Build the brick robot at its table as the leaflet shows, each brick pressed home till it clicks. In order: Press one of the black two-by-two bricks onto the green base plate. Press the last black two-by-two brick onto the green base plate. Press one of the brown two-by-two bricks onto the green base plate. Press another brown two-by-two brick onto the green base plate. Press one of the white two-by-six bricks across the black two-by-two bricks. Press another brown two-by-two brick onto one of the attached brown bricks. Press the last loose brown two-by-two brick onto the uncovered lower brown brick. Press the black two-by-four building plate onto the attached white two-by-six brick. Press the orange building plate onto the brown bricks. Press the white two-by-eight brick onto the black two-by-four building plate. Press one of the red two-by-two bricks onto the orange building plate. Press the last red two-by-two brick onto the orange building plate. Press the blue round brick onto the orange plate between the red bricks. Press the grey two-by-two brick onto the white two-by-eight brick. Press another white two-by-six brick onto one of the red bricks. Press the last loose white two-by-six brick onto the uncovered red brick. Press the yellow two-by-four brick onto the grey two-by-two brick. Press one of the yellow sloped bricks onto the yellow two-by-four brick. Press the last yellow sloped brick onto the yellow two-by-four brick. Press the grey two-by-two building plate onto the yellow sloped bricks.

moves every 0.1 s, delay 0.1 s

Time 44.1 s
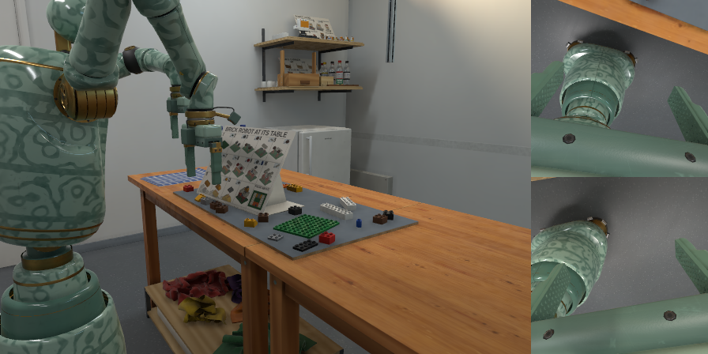C512 R462549477499600500562501422110e440443431 L436533558500600501562501422110e385467608

hold
B501499499
B502497496
R500500500 L500500500 B505494491
B508490486
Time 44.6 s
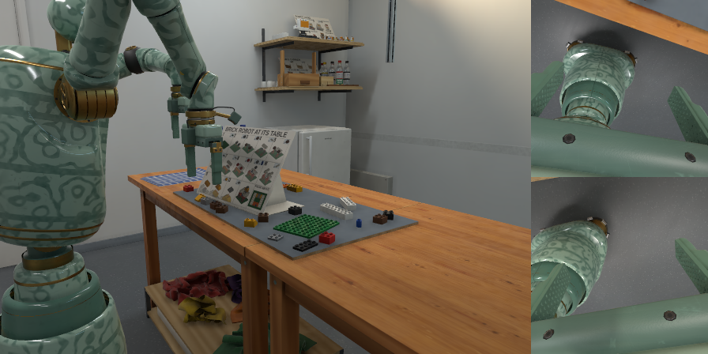C512 R463549476499600500561501421110e440443430 L437533557500600501562500421110e386467608

B510487482
B512484478
B514481474
B516478470
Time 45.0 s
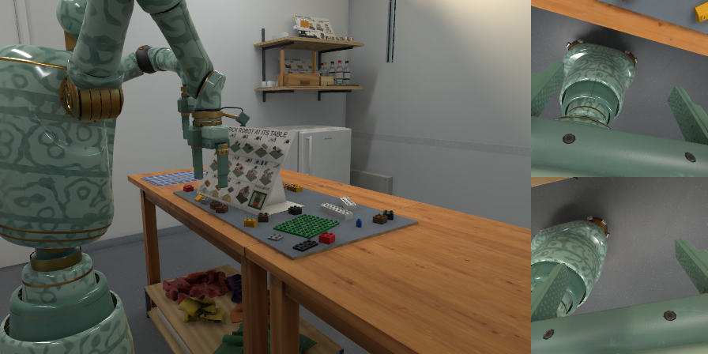C512 R468549467499600500557501418110e443443424 L447533550500600501557500418110e398467604

B519475466
B521472462
B522470459
B523468457
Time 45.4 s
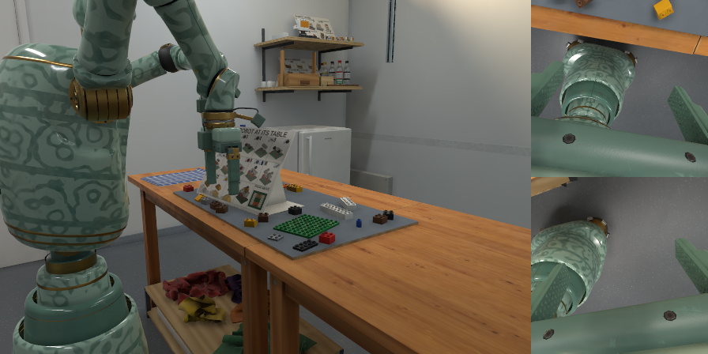C512 R477549451499600500548501412110e447443411 L465533535500600501548500412110e421467595

B524466454
B525465452
B526464451
B527462450
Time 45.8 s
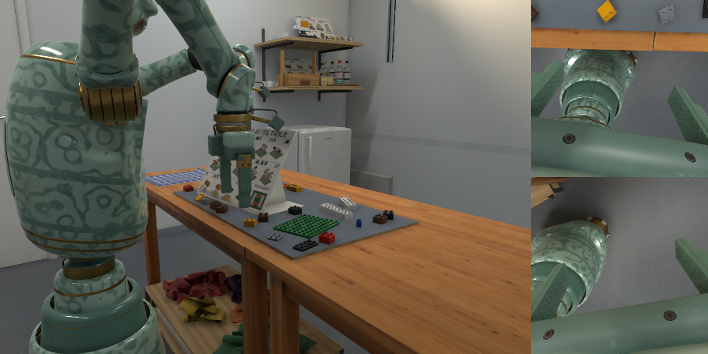C512 R486549428499600500535501406110e450443393 L485533513500600501536501407110e449467579

B528462449
B528462448
B527461448
B527461448
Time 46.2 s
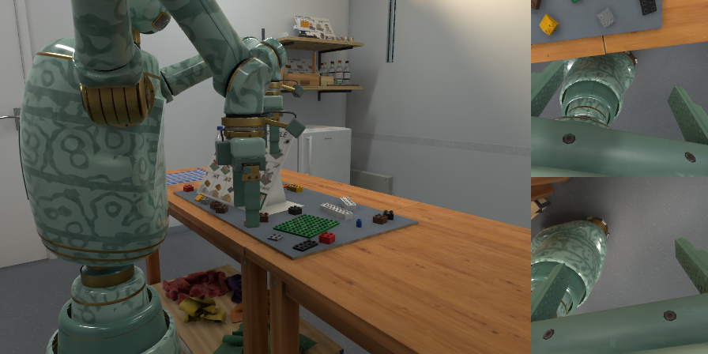C512 R492550402499600501520501402110e451443373 L504533486500600501521501402110e478467557

B527463449
B527464450
B526464452
B524466454
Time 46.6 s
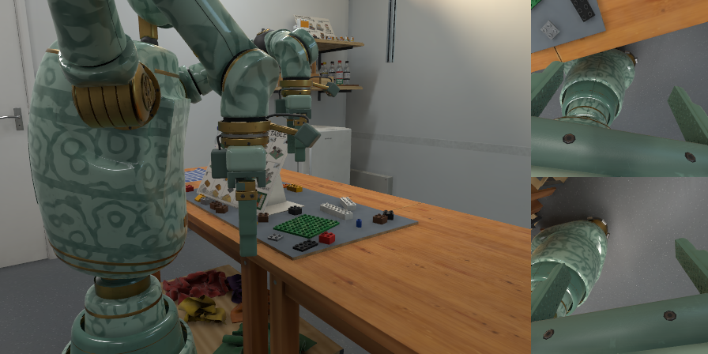C512 R493549375499600501505501400110e448443352 L519533457500600501506501400110e504467530

L499499499 B523468456
B522470459
B521472462
B519474465
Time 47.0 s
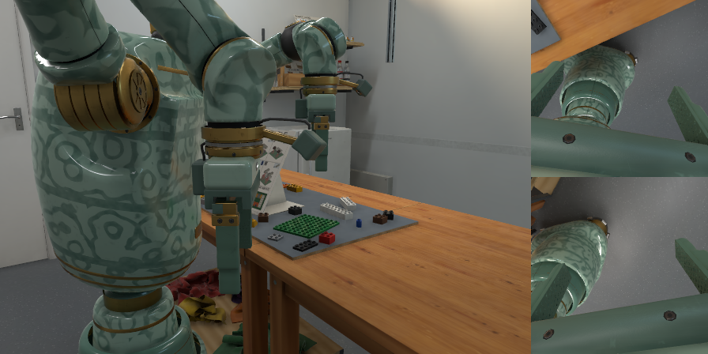C512 R491550352500600501492501400110e444443335 L527533430500600501493501400110e522467504

B517477469
B515480473
B512483477
B510487481
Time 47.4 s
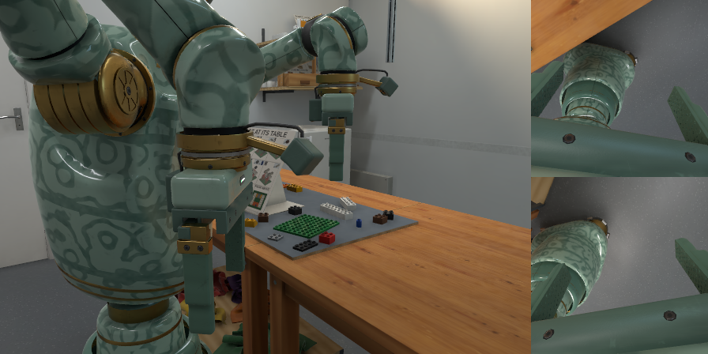C512 R488550337500600501483501401110e439443323 L531533411500600501484501401110e533467484

B508490486
B506493490
B503496495
hold
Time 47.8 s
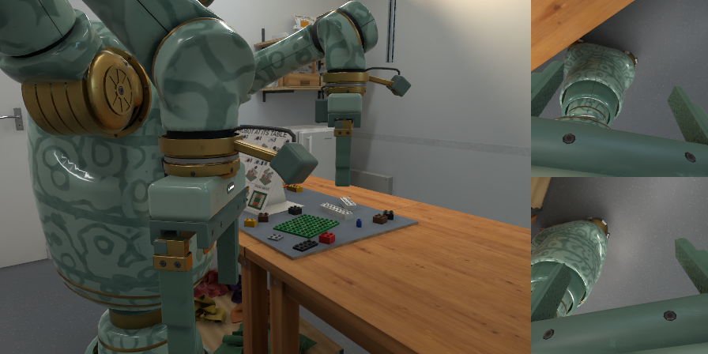C512 R487550330500600501480501402110e437443318 L532533402500600501480501402110e538467474

hold
hold
hold
hold
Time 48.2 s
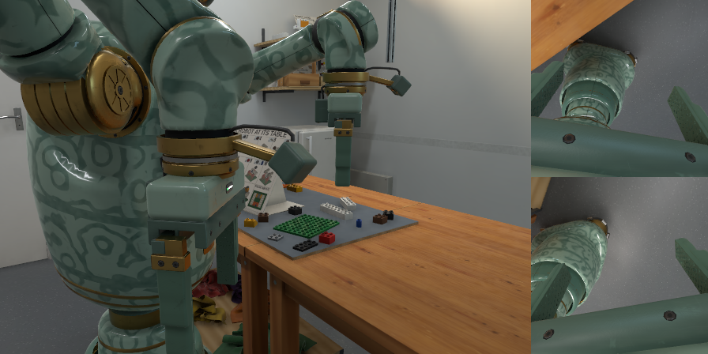C512 R487549330500600501480501402110e437443317 L532533402500600500480501402110e538467473

hold
L504503511500497500460
L510507523500493500460
L515511535500490500460
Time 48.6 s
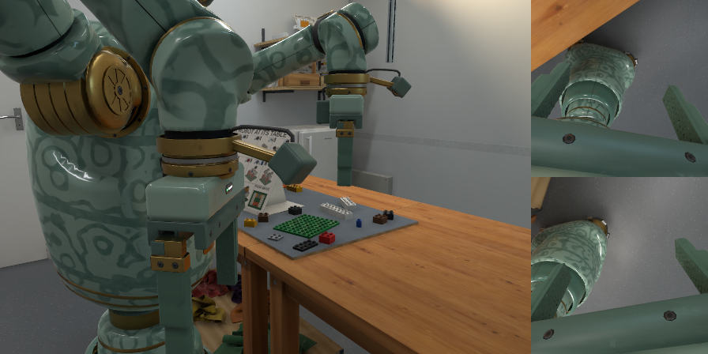C512 R486550330500600501480501402110e437443317 L533534405501600500483501401083e538467475

L518513542500488500476
L520515547500487500500
L521516549500486500500
L521516550501486500500
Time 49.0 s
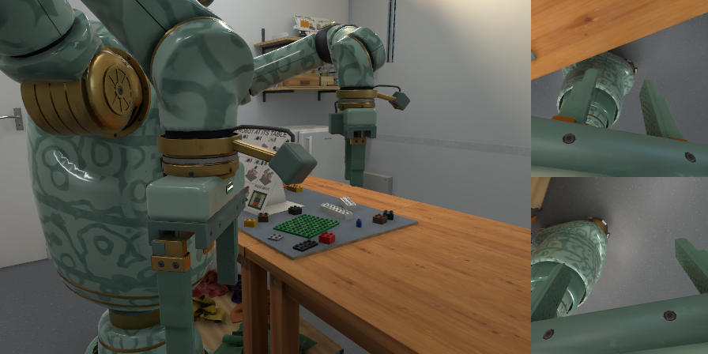C512 R486549330500600501480501402110e437443317 L541540423500600500501500400046e541470492

L521515550501486500500
L522515550500485500500
L521516550500485500500
L522516550501486500500
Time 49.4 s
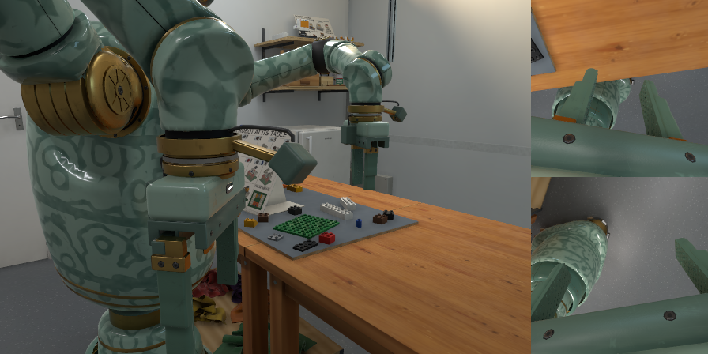C512 R486549330500600501480501402110e436443317 L551547445500600500523499403046e540475512

L522516550501486500500
L522516550501485500500
L522516550500485500500
L522515550500486500500
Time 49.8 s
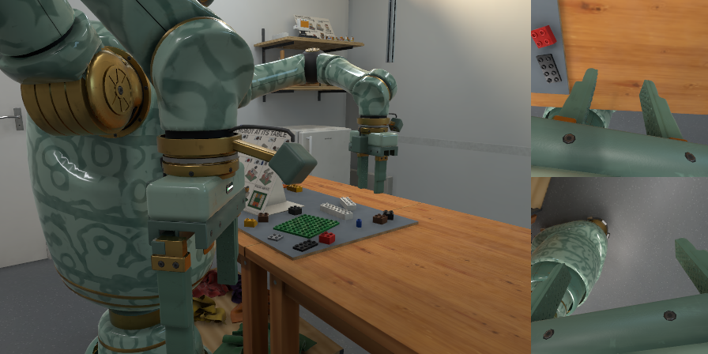C512 R487549330500600501480501402110e436443317 L561554466500600500543500410046e534480529

L522515550501486500500
L522515550501486499500
L522516550501486499500
L522516550500485499500
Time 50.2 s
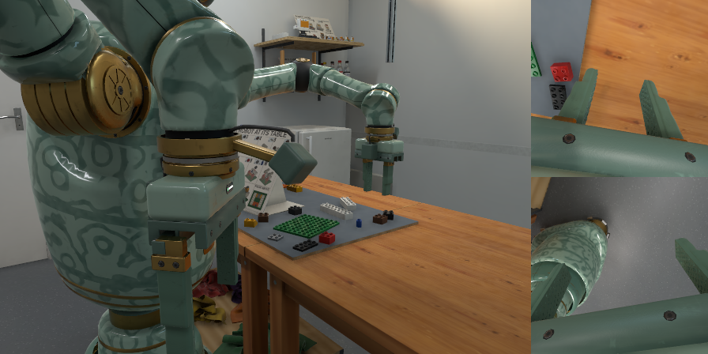C512 R487549330500600501480501402110e437443317 L570561488500600500561500421046e527486540

L522516550500485500500
L522516550501486500500
L523515549501486499500
L523515549500486499500e499507502
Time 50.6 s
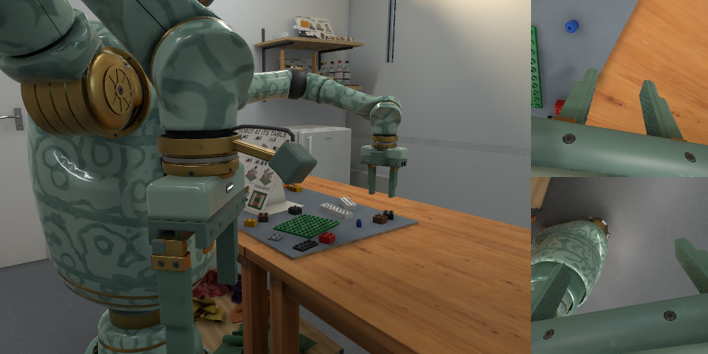C512 R487549330500600501480501402110e437443317 L580569509499600500577501436046e522491546

L522515550500485499500
L522516549500485499500
L522515547501486499500
L520513542501488500500
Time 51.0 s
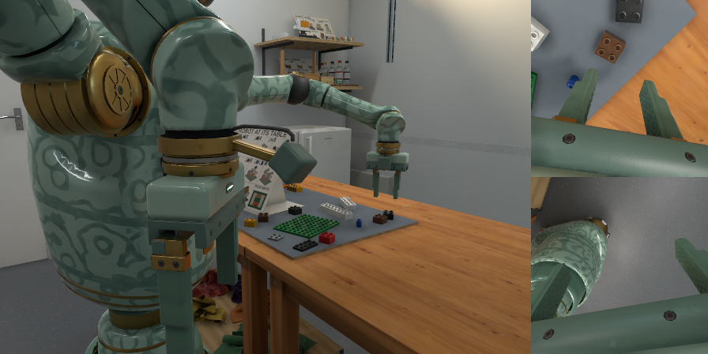C512 R486549330500600501480501402110e437443317 L589576530500600499589500454046e523495546

L517511534500490499500
L513508526500492499500
L510506519501495499500
L506503510501497499500
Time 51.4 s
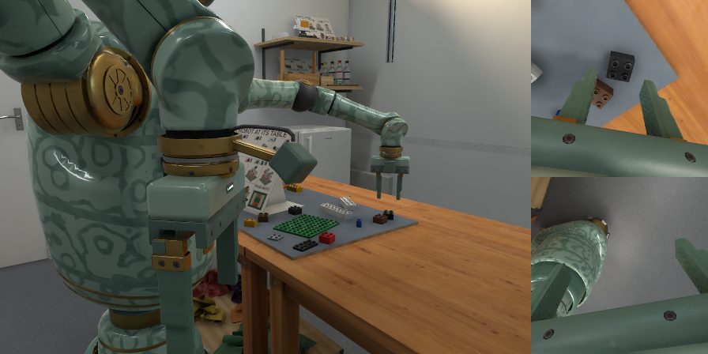C512 R487549330500600501480501402110e437443317 L595580544500600500594500467046e527500542

hold
hold
hold
L500499500
hold
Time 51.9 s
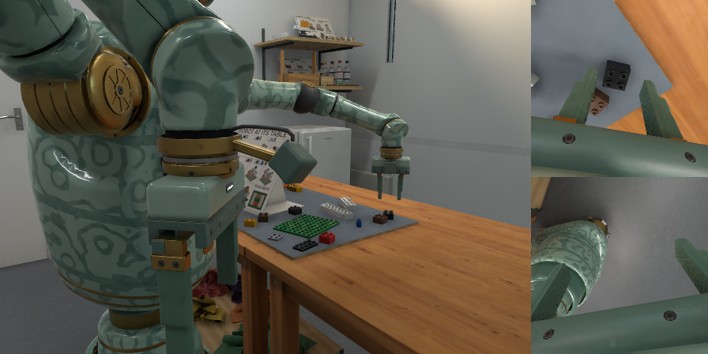C512 R487549330500600501480501402110e437443317 L596581546500600500595500468046e528501541

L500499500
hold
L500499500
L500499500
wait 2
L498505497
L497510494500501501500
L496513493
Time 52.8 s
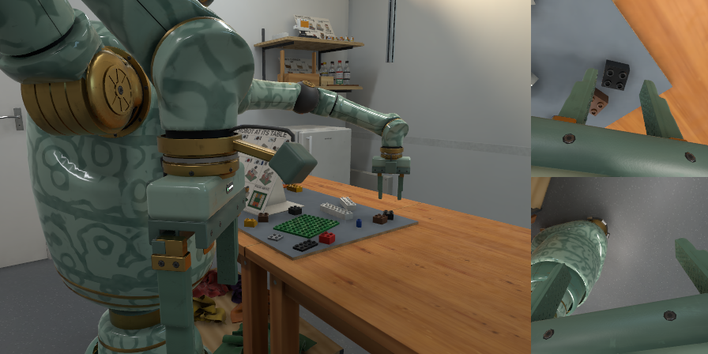C512 R487549330500600501480501402110e437443317 L596581545500600500595500468046e528502541

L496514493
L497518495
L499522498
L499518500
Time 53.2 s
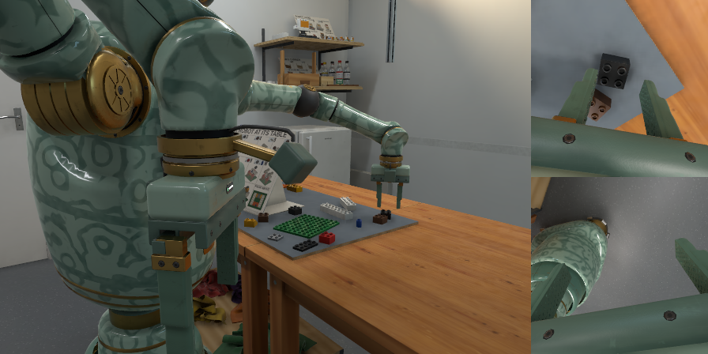C512 R486549330500600501480501402110e437443317 L595588543499600500595501468046e529505540

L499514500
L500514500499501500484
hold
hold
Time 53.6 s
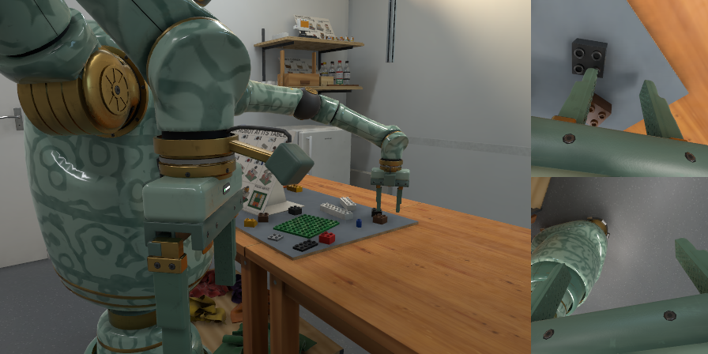C512 R486550330500600501480501402110e437443317 L594589543498600501595502468037e530506538

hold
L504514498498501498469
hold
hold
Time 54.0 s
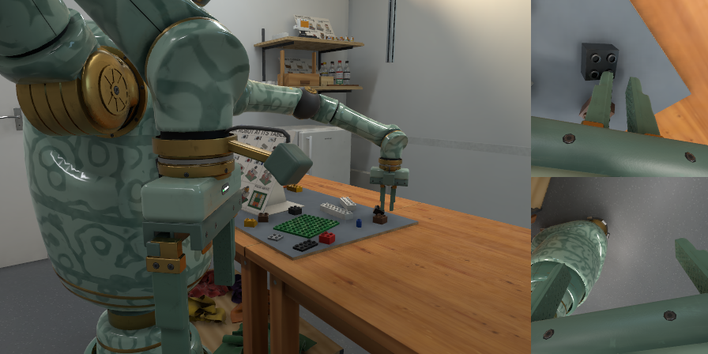C512 R486550330500600501480501402110e437443317 L595589543498600502594502467000e530506538

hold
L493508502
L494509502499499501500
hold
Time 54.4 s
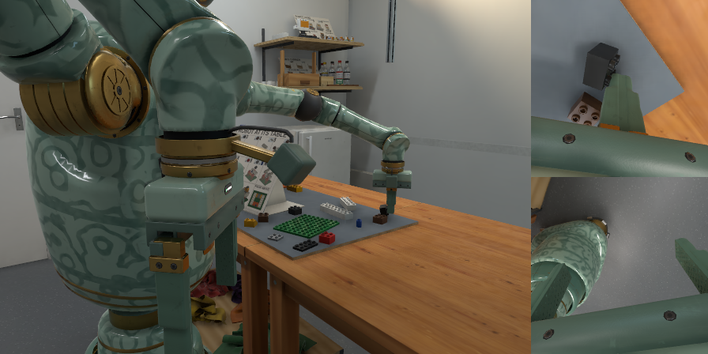C512 R486550330500600501480501402110e437443317 L597591542501600500594499466000e530507538

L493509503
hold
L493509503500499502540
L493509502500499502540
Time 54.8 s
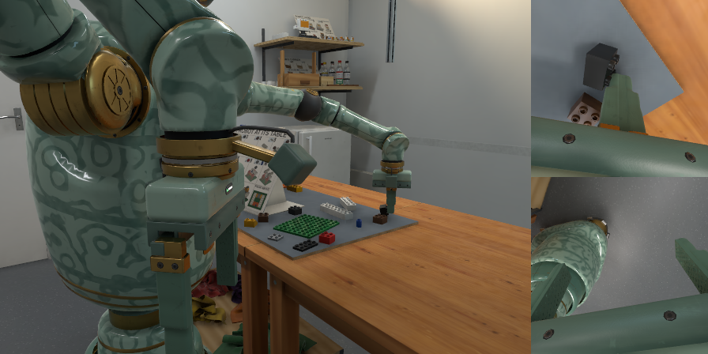C512 R486550330500600501480501402110e437443317 L597591542501600500594499467000e530507538

L493509502500500501540
L499499500499500500515
hold
L500499499500500500500
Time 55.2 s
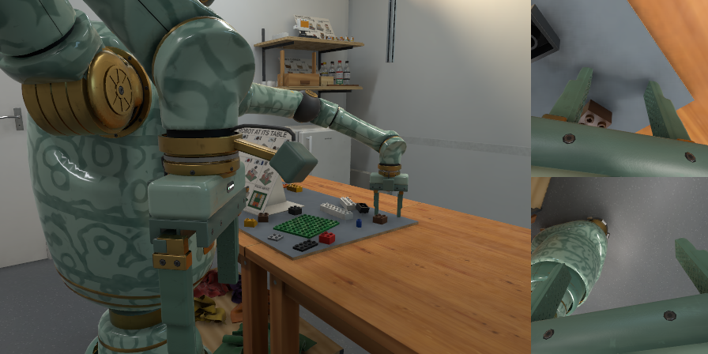C512 R487549330500600501480501402110e437443317 L595593543500600500595500467055e529508539

L500494500
L500484501
L499476500
L499473500
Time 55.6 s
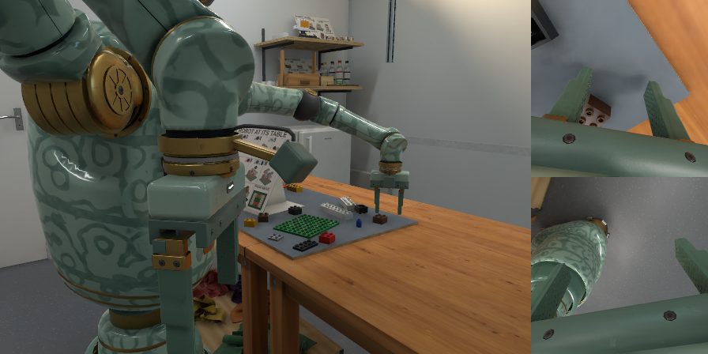C512 R487549330500600501480501402110e437443317 L595590543500600500594500467055e529506539

L500478500
L500489501
L499498500
hold
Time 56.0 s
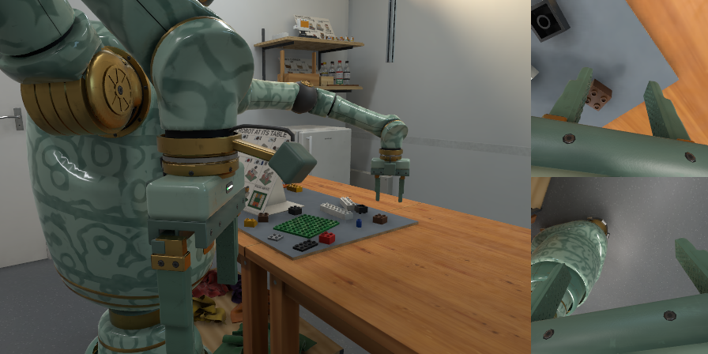C512 R486549330500600501480501402110e437443317 L595581543500600500595500467055e527501542

hold
hold
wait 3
L499489501505496499490
L499477503510492497500
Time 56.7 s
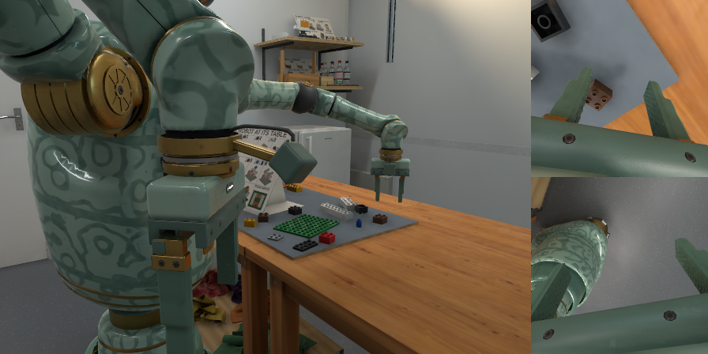C512 R487549330500600501480501402110e437443317 L595581543500600500595500468055e527501542

L497471505512490496500
L493472508513489497500
L489474511514488498500
L485477514514488499500e490493509
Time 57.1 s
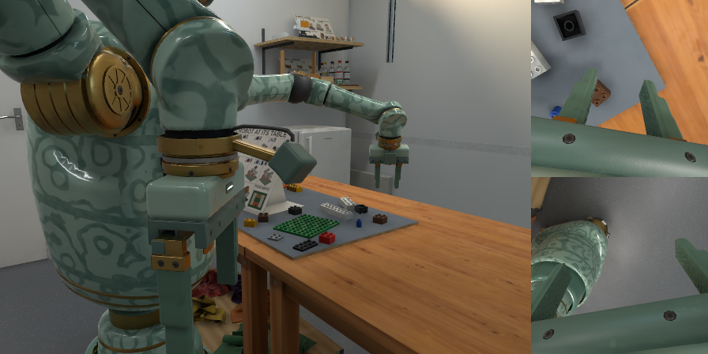C512 R486549330500600501480501402110e437443317 L593570545504598519598499483045e523494546

L480484516514489499500e488498511
L477494519515489500500
L477505519515489501500
L480514516514489501500
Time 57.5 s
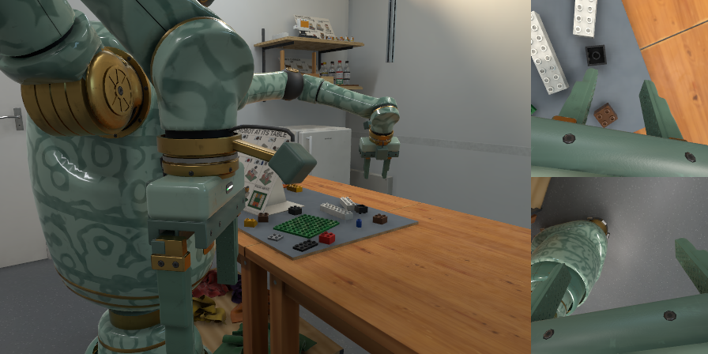C512 R486549330500600501480501402110e437443317 L585564553501592540600499499045e519492550

L483522512514489502500
L488525509514489502500
L491526507514489503500
L494526505513489503500
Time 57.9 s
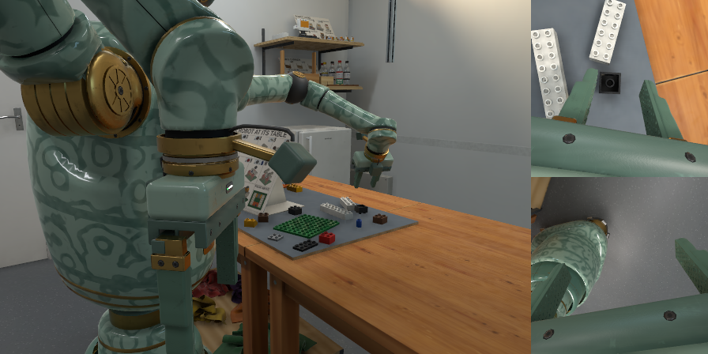C512 R486549330500600501480501402110e436443317 L579574558491582557599500516045e522494547

L496523503512491503500
L497518501509493502500
L498510500505496501500
hold
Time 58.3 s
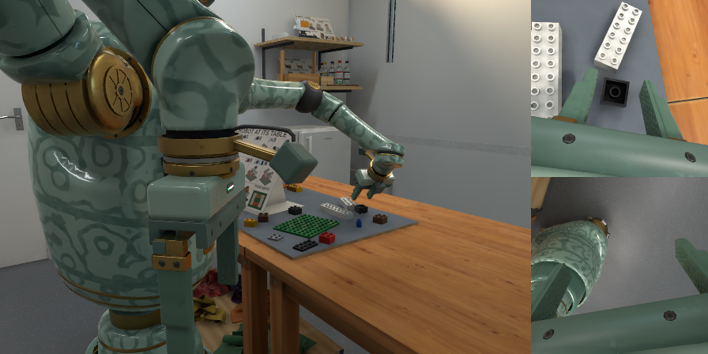C512 R487549330500600501480501402110e437443317 L577583559481571567596500528045e530501538

hold
hold
L500501501
L500503501
L499504501
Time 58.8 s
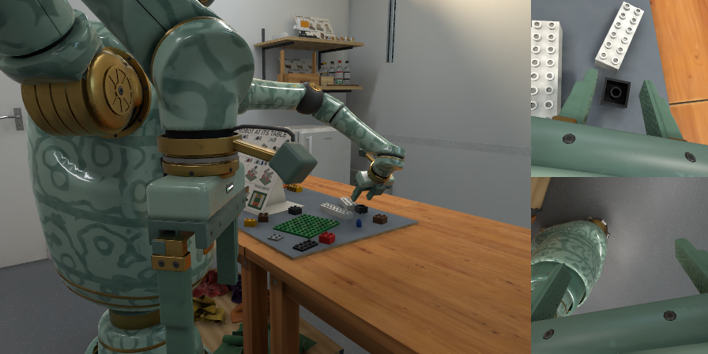C512 R487549330500600501480501402110e436443317 L577583559480571568596500528045e531502537

L499506501
L499513501
L500520500
L500517500
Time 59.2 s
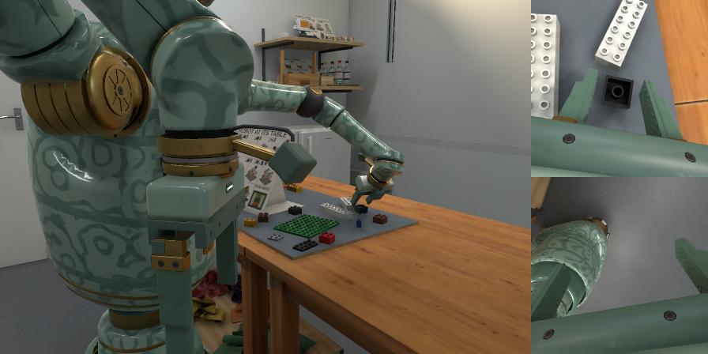C512 R486549330500600501480501402110e436443317 L577588559480571568596500528045e532504536

L500510501500500500500
hold
hold
hold
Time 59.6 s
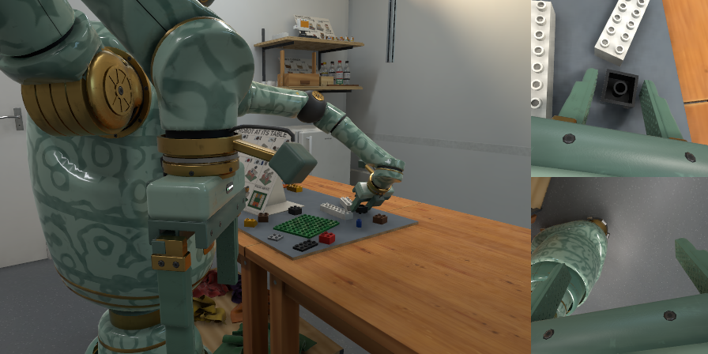C512 R487549330500600501480501402110e436443317 L577592560480571568596500528045e532508534

L499500500500500500485
hold
hold
hold
L500499500500500500490
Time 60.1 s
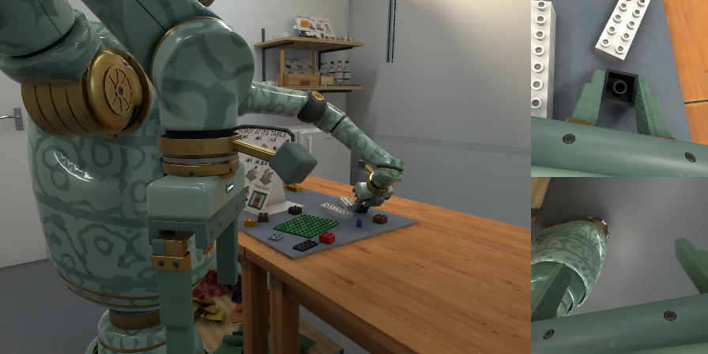C512 R487549330500600501480501402110e436443317 L577592560480571568596500528031e532508534

L500499500500500500490
L500499500500500500490
hold
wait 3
L499490498497499499500
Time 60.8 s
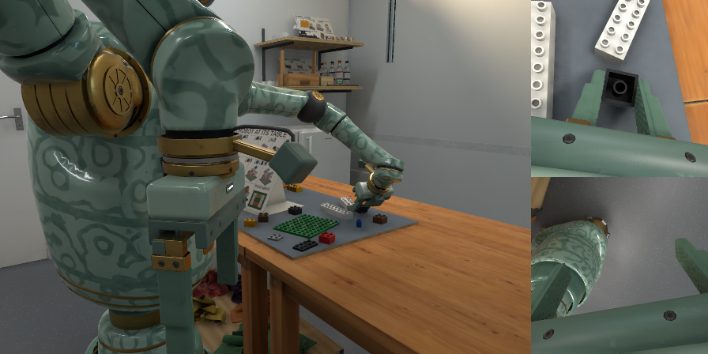C512 R487549330500600501480501402110e436443317 L577592560480571568596500528031e532508534

L498482495493498498500
L494483488488496496500
L491489482485494495500
L490493479483493494500
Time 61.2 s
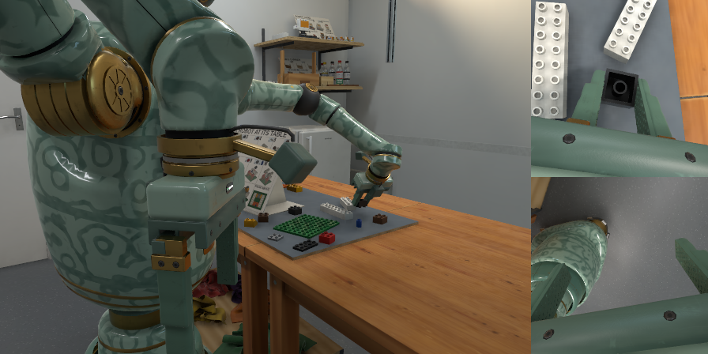C512 R486549330500600501480501402110e437443317 L575586556481580557595500532031e529503540

L489496478483493493500
L489498477483494493500
L489499477482494493500
L490499477482493492500
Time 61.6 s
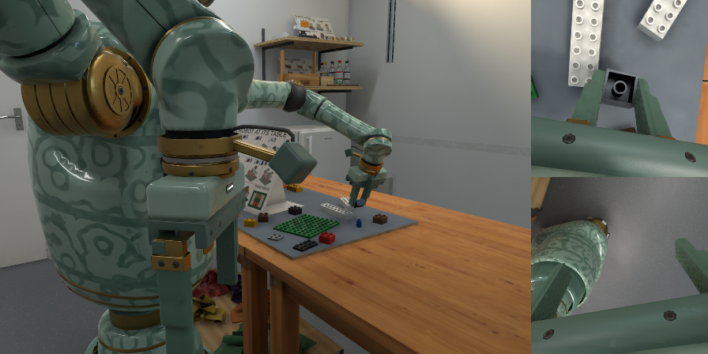C512 R486549330500600501480501402110e437443317 L571585546485593534591500541031e520500549

L490499476483493491500
L490499476483494491500
L490499477483494491500
L490500477483493491500
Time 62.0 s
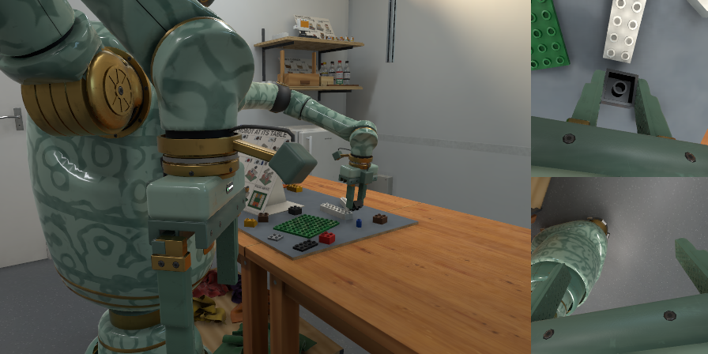C512 R486549330500600501480501402110e436443317 L567584536495599509587500549031e510501557

L490500476484493490500
L490500477484494489500
L491499477484494489500
L491500477484493489500
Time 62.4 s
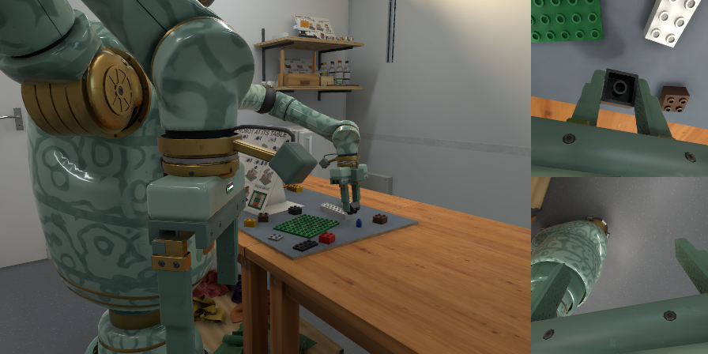C512 R487549330500600501480501402110e436443317 L563584526510599486582499557031e498502562

L491500477484493489500
L491501478485494488500
L491502479485494487500
L492504479485494487500
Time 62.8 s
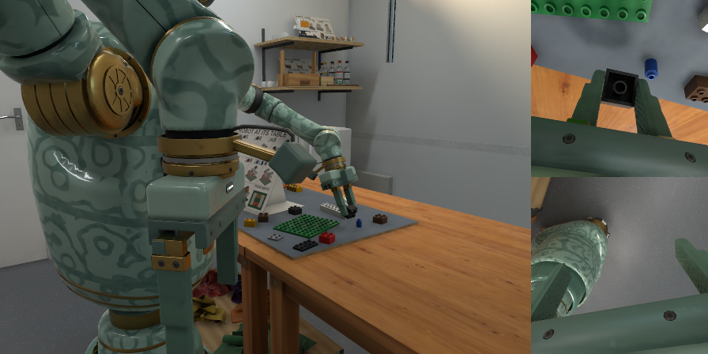C512 R486549330500600501480501402110e437443317 L559584517528590467576499565031e489502566

L492507481486493487500
L495511485487493487500
L496512489488494488500
L497508493492497493500
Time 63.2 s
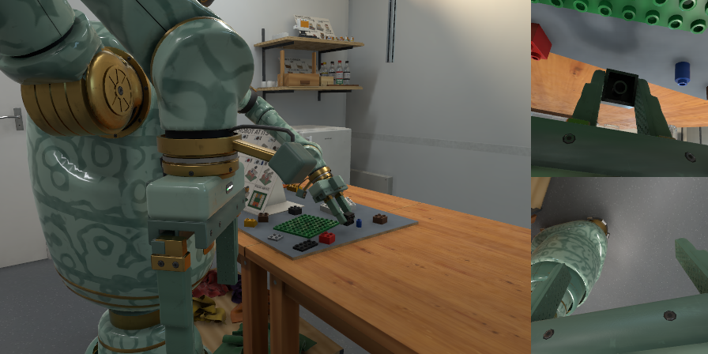C512 R486549330500600501480501402110e437443317 L557588509548575454570499572031e483502567

hold
hold
hold
hold
L500505500
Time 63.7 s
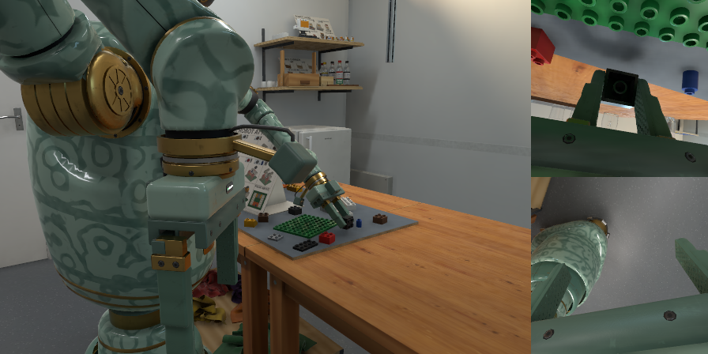C512 R486549330500600501480501402110e436443317 L556589508551571451568500573031e484503567

L499508500
L499507500
L500504500501500499522
L500502500
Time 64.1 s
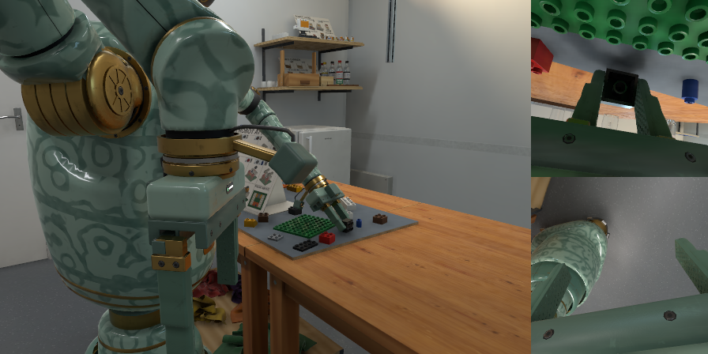C512 R487549330500600501480501402110e437443317 L556592508551571451569500573031e486503567

L500500500500500500500
hold
L498499501
L496491504
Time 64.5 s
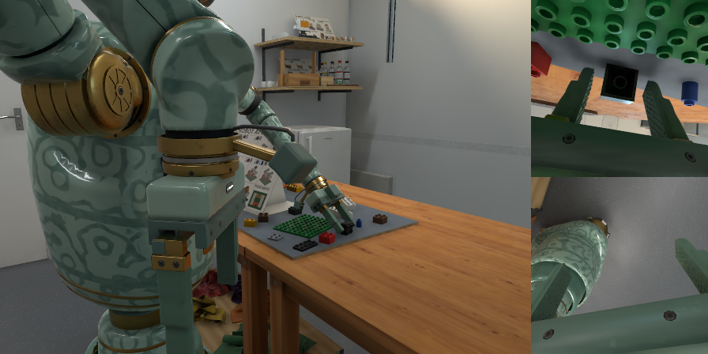C512 R486549330500600501480501402110e436443317 L556592508551571451569500573053e486504566

L493482507
L492475507500500500500
L493473506
L496482503
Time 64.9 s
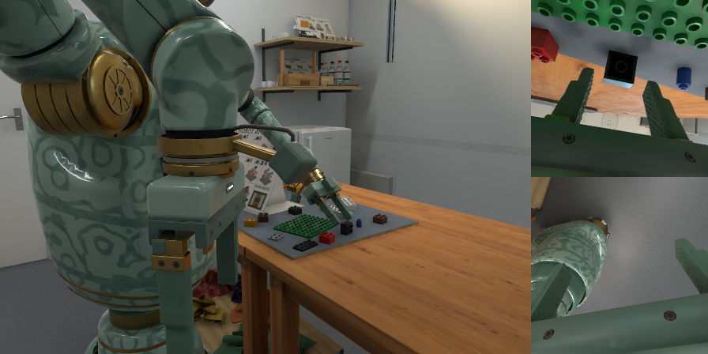C512 R486549330500600501480501402110e437443317 L554586511552571452568500573053e479500568

hold
hold
hold
L500501498505500506500
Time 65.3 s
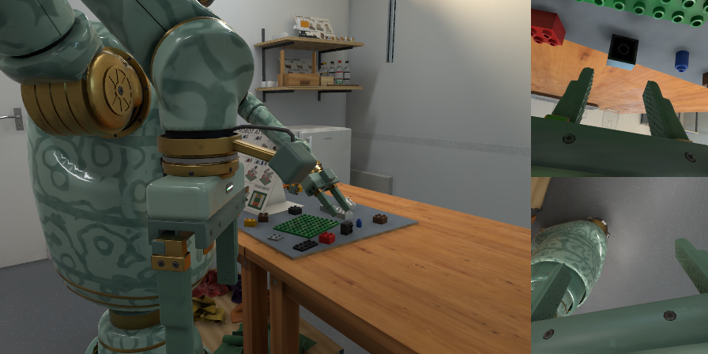C512 R487549330500600501480501402110e437443317 L553581511551571452569500573053e475499568

L500503498511500512500
L502504499513500514500
L502503499513500514493
L501503499514500514500
